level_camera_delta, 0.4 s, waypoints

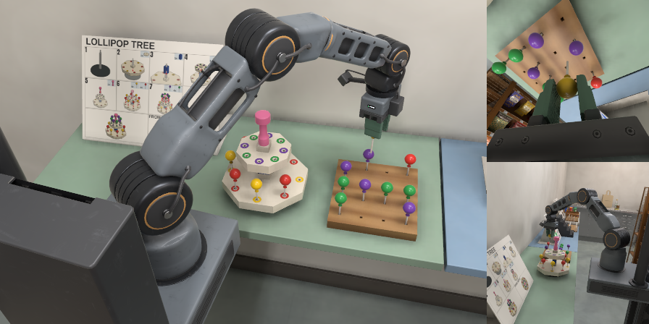R 265 718 895, 0 100 -3, 59 2 80, 26. Base. Camera 894, -4 67 74, 100 6 0

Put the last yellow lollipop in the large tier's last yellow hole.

R346501474502462501495 B500500500
